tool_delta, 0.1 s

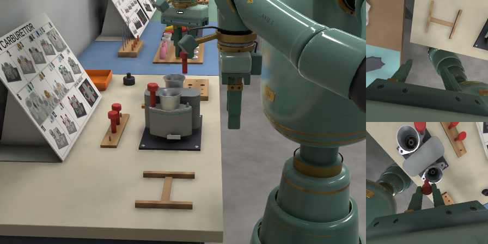R 3 330 1193, 0 100 0, -89 -1 46, 24. L 89 335 802, 0 100 0, 6 0 100, 72. Base. Camera 529, 0 40 92, 100 1 0

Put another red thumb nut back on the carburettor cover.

R496488511501500486493 L500500500
